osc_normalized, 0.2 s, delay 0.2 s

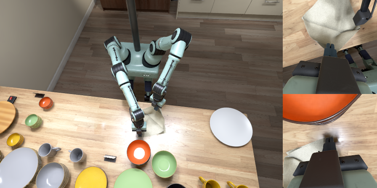R 562 117 27, 28 3 -96, 13 -99 0, 2. L 388 211 119, 12 -5 -99, -50 -86 -2, 2. Camera 842 243 1143, -47 -13 -87, -16 99 -6

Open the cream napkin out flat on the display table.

[-0.046, -0.074, 0.156, 0.022, 0.036, -0.054, 0.89, 0.022, -0.019, 0.102, 0.033, -0.010, -0.032, 0.91]
